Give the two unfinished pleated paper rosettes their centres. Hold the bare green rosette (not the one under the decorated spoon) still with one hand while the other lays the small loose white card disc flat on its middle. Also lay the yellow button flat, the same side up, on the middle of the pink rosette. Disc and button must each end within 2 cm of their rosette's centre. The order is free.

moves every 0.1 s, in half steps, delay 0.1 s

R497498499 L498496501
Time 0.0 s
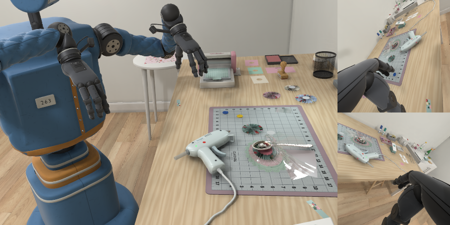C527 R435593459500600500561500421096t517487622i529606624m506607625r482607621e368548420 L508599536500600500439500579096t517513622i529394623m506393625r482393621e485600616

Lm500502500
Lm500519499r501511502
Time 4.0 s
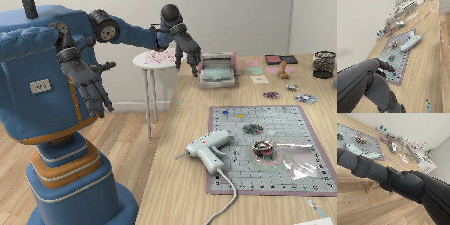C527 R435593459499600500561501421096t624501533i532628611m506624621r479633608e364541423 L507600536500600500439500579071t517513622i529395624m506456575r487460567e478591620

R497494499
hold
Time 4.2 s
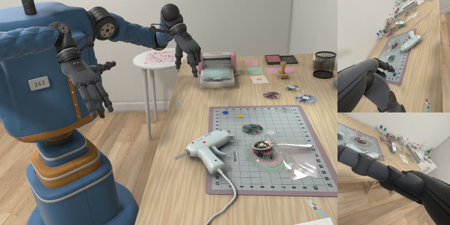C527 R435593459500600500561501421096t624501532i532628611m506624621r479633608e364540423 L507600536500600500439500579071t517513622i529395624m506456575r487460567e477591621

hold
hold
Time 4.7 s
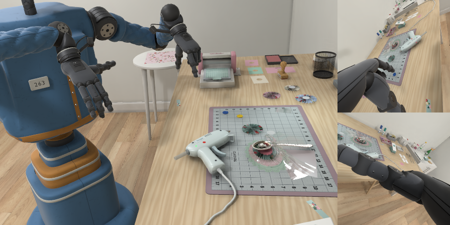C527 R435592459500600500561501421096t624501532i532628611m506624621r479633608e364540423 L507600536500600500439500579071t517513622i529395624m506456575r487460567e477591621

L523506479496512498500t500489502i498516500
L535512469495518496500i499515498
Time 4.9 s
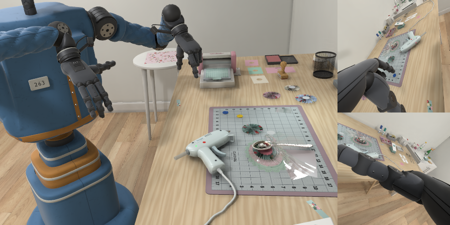C527 R435592459500600500561500421096t624501532i532628611m506624621r479633608e364540423 L510601534500600499443501582061t517508623i528405625m506456575r487460567e478590620

L544518461493522497500t500490500i499511491
L555522452491528496500t500490495i499511485
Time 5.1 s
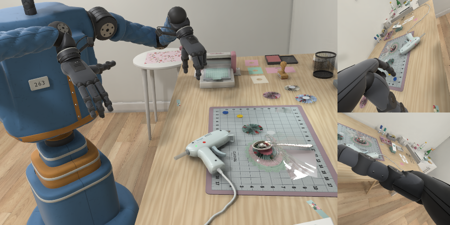C527 R435592459500600500561500421096t624501532i532628611m506624621r479633608e364540423 L515603530501600497450503586050t517501624i527414621m506456575r487460567e481588619

L562524448490530495500t500489491i499511488
L556522454492526495500t500488485i499511493
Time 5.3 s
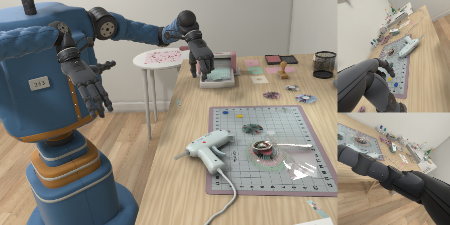C527 R435592459500600500561500421096t624501532i532628611m506624621r479633608e364540423 L522606524502600494460507591037t517493620i527422611m506456575r487460567e484584617

L546518460495522496500t500489488i499509498e538440482
L542516465496518498500t500490493i499505500e539428479
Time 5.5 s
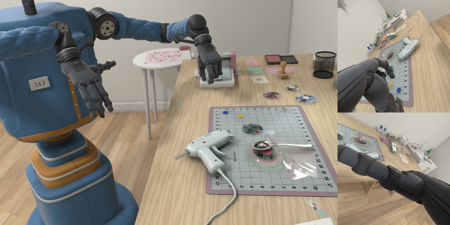C527 R435592459500600500561500421096t624501532i532628611m506624621r479633608e364540423 L528609519502600492468508594027t517485610i526429609m506456575r487460567e489578615

L539514472499512498500t500490497i500503500e533454470
L534510479501508497500t500498499i499505499e521502466
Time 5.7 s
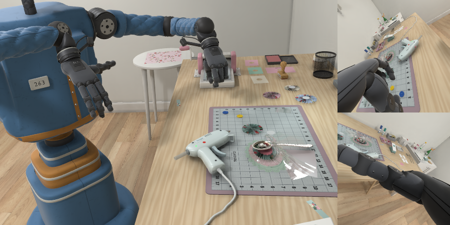C527 R435592459500600500561500421096t624501532i532628611m506624621r479633608e364540423 L532611516502600492473508596020t517479608i526431609m506456575r487460567e492572612

L530510480502506499500t500502500i500501500e515540456
L527510479503506501500t500499500e513554445
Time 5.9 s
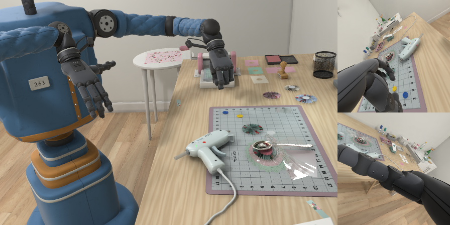C527 R435592459500600500561500421096t624501532i532628611m506624621r479633608e364540423 L536612514502600493475507597018t517479607i526433608m506456575r487460567e494576607

L526510477503506501500t500497500e510556440
L541518471507510500500t500498500i500501500e515558416
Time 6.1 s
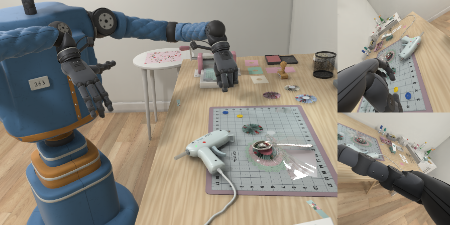C527 R435592459500600500561500421096t624501532i532628611m506624621r479633608e364540423 L539614511501600494478506597017t517478608i526432609m506456575r487460567e495581601

L558532460510516501500t501494498i500507497m500500498r500500498e522548386
L554542458508516502500t500499500i500499500m500501500r500500501
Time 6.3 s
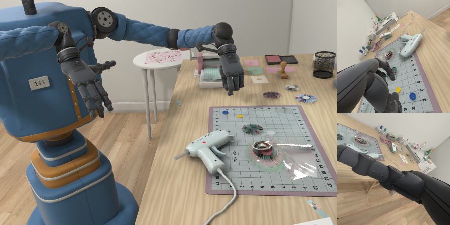C527 R435592459500600500561500421096t624501532i532628611m506624621r479633608e364540423 L546618507500600498483502599015t517476607i526434608m506456574r487460566e497587590

L540544469504508500500i500498501m500500501r500500501
R497498502 L521540485m500500501r500500501
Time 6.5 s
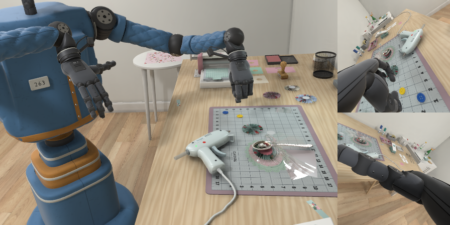C527 R435592459500600500561500421096t624501532i532628611m506624621r479633608e364540423 L551623503499600500487500599014t518475607i526433609m506456574r487460567e498589581

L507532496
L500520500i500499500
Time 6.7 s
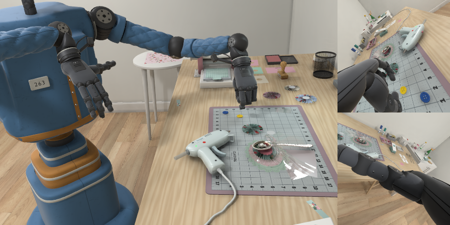C527 R435592459500600500561500421096t624501532i532628611m506624621r479633608e364540423 L552627502500600500487500599015t517476607i526432609m506456575r487460567e498590580

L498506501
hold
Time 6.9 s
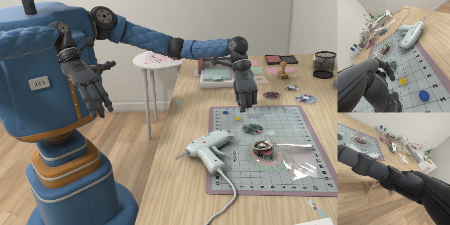C527 R435592459500600500561500421096t624501532i532628611m506624621r479633608e364540423 L552628502500600500487500599015t517476608i526432609m506456575r487460567e498591579

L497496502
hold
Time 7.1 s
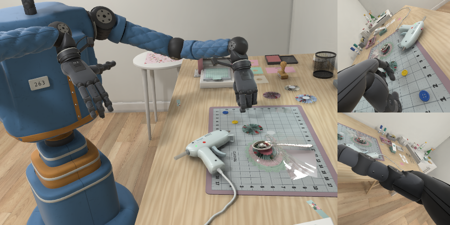C527 R435592459500600500561500421096t624501532i532628611m506624621r479633608e364540423 L552628502500600500487500599016t517476608i526432609m506456575r487460567e498591580

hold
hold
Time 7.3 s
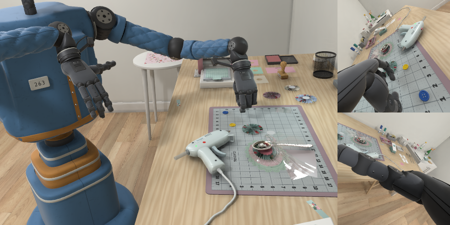C527 R435593459500600500561501421096t624501532i532628611m506624621r479633608e364540423 L552628502500600500487500599016t517476608i526432609m506456575r487460567e498591580

L489496490
L481496476
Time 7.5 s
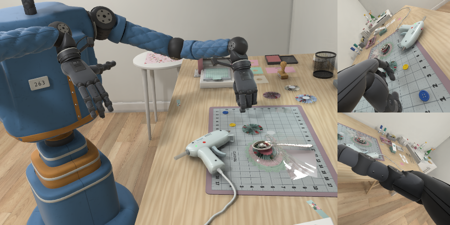C527 R435593459500600500561500421096t624501532i532628611m506624621r479633608e364540423 L551628502500600500487500599016t517476608i526432609m506456575r487460567e498591579

L474496464
L470496458
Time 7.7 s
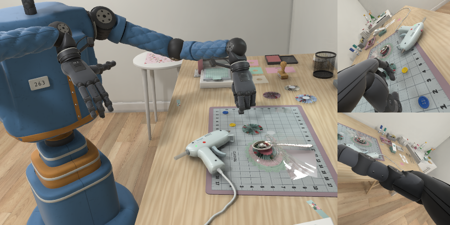C527 R435593459500600500561501421096t624501532i532628611m506624621r479633608e364540423 L549628498500600500487500599016t517476608i526432609m506456575r487460567e497592578

L467498454
L470498458
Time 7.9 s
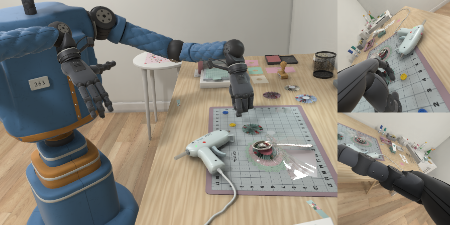C527 R435593459500600500561500421096t624501532i532628611m506624621r479633608e364540423 L546628493500600500487500599016t517476608i526432609m506456575r487460567e497593575

L476496468
L482496478
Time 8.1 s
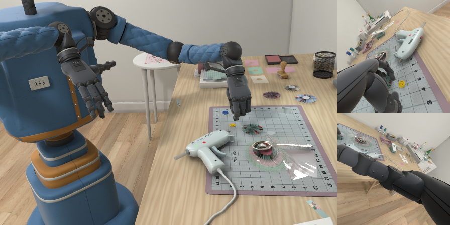C527 R435593459500600500561501421096t624501532i532628611m506624621r479633608e364540423 L543628489500600500487500599016t517476608i526432609m506456575r487460567e497593573

hold
L495498496
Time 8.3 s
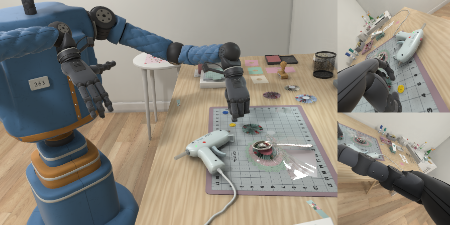C527 R435593459500600500561500421096t624501532i532628611m506624621r479633608e364540423 L542628487500600500487500599016t517476608i526432609m506456575r487460567e497594572

hold
hold
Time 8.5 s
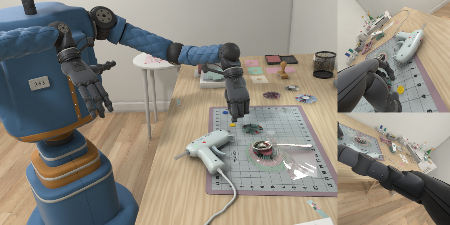C527 R435592459500600500561500421096t624501532i532628611m506624621r479633608e364540423 L542629487500600500487500599016t517476608i526432609m506456575r487460567e497594572

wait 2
L497494502
L495492503
hold
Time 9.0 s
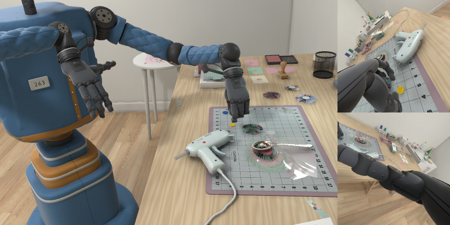C527 R435593459500600500561500421096t624501532i532628611m506624621r479633608e364540423 L542628487500600500487500599016t517476608i526432609m506456575r487460567e497594572

hold
hold
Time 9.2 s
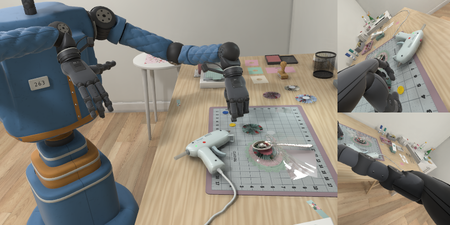C527 R435592459500600500561500421096t624501532i532628611m506624621r479633608e364540423 L542628487500600500487500599016t517476608i526432609m506456575r487460567e497594573

L498502501t500502500i500498500
L497512499
L497520499502500499500
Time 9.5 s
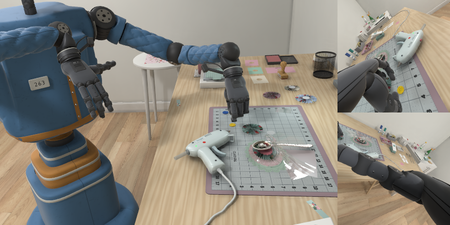C527 R435592459500600500561500421096t624501532i532628611m506624621r479633608e364540423 L542629488500600500487500599017t517477607i526431609m506456575r487460567e496594572

L497520499
L497514499
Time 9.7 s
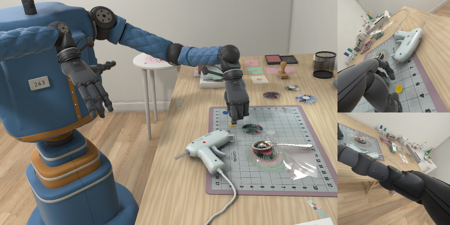C527 R435593459500600500561500421096t624501532i532628611m506624621r479633608e364540423 L542632487500600501487499599018t517478607i526430609m506456575r487460567e496595572

L498508501
L498506501
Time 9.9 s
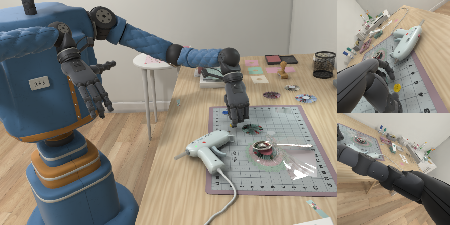C527 R435593459500600500561500421096t624501532i532628611m506624621r479633608e364540423 L542634487500600501487499599018t517478607i526430609m506456575r487460567e496595572

hold
L497502499
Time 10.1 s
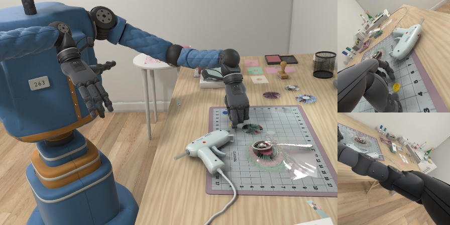C527 R435592459500600500561500421096t624501532i532628611m506624621r479633608e364540423 L542634487500600501487499599018t517478608i526430609m506456575r487460567e496596572

hold
L498500501
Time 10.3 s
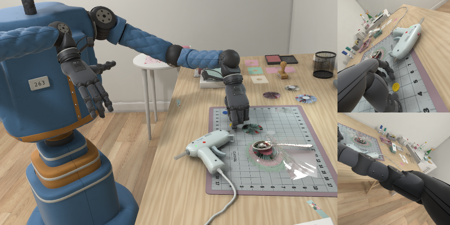C527 R435592459500600500561500421096t624501532i532628611m506624621r479633608e364540423 L542635487500600501487499599018t517478607i526430609m506456575r487460567e496596572

L497500502
hold
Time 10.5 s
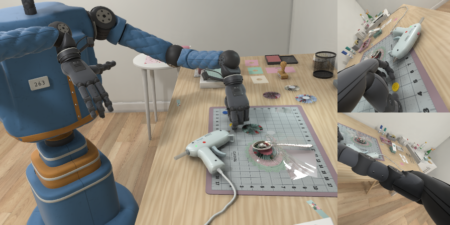C527 R435592459500600500561500421096t624501532i532628611m506624621r479633608e364540423 L542635487500600501487499599018t517478608i526430609m506456575r487460567e495596572

hold
L498496501
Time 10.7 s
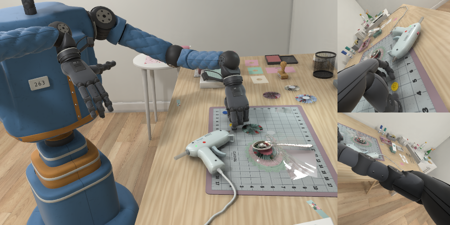C527 R435592459500600500561500421096t624501532i532628611m506624621r479633608e364540423 L542636487500600501487500599018t517478607i526430609m506456575r487460567e495596572

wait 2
L497498499
L497502499
L497506499
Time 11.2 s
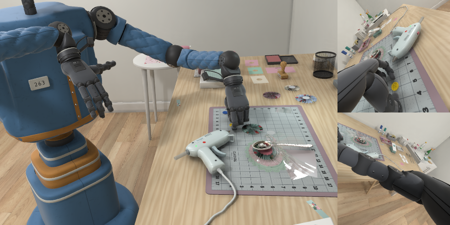C527 R435592459500600500561500421096t624501532i532628611m506624621r479633608e364540423 L542636487500600500487500599018t517478608i526430609m506456575r487460567e495596572

L497508502
hold
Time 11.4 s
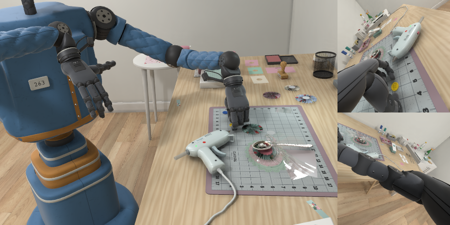C527 R435592459500600500561500421096t624501532i532628611m506624621r479633608e364540423 L542636487501600500487500599018t517478607i526430608m506456575r487460567e495596572

hold
hold
Lt500500501
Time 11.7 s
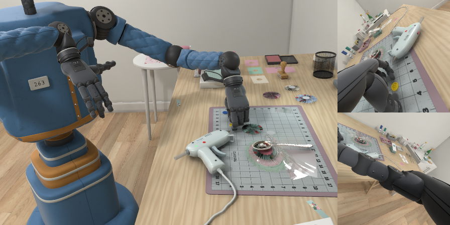C527 R435592459500600500561500421096t624501532i532628611m506624621r479633608e364540423 L542636487500600500487500599018t517477607i526430609m506456575r487460567e495596572

hold
Li500499502
hold
Lt500495501i500504501
L497506502
L497504502i500505500
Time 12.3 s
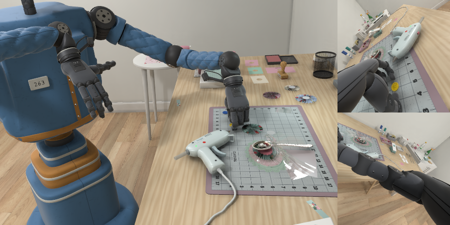C527 R435593459500600500561500421096t624501532i532628611m506624621r479633608e364540423 L542636487500600500487500599014t517475608i526433609m506456575r487460567e495596572

Li500505500
Lt500498500i500505500
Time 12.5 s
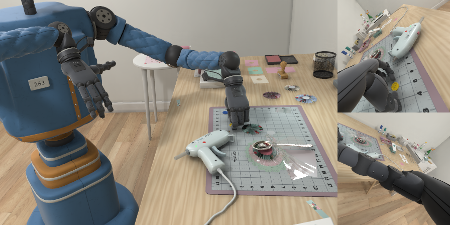C527 R435593459500600500561501421096t624501532i532628611m506624621r479633608e364540423 L542636487500600500487500599011t517473608i526436609m506456575r487460567e495596572

Li500505500
Lt500497500i500505500
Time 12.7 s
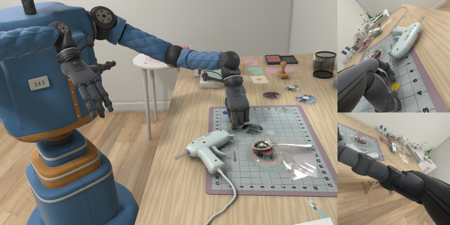C527 R435592459500600500561500421096t624501532i532628611m506624621r479633608e364540423 L542636487500600500487500599009t518472607i525438609m506456575r487460567e495596572

Lt500501500i500500501
Lt500499499i500501499m500500499r500500498
Lt500498499m500500497r500500497
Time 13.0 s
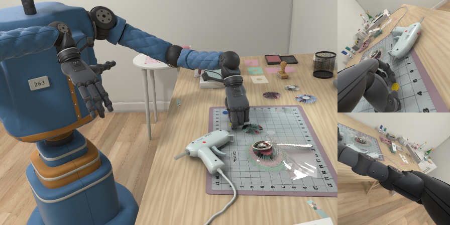C527 R435592459500600500561500421096t624501532i532628611m506624621r479633608e364540423 L542636487500600500487500599008t517473607i525439608m506456575r487460566e495596572

Lt500497499i500502499r500500497
Lt500498500m500500497r500500497
